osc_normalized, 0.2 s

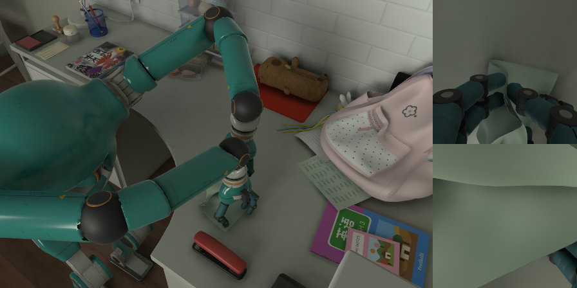R 505 182 17, 8 -1 -100, 29 96 1, 56, tips 0 -37 146, 12 37 146, -12 36 147. L 446 263 60, -2 -13 -99, 100 3 -3, 0, tips 0 10 147, 12 -7 148, -12 -6 148. Camera 754 -259 829, -40 56 -73, 82 57 -1

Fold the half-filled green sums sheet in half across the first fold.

[0.000, 0.000, 0.000, 0.000, 0.000, 0.000, 0.11, 0.000, -0.005, -0.006, 0.000, 0.000, 0.000, 0.000, 0.000, 0.000, 0.101, -0.001, -0.050, -0.016, 0.001, 0.032, 1.00, 0.000, 0.000, 0.000, 0.000, 0.000, 0.000, 0.000, 0.000, 0.000]
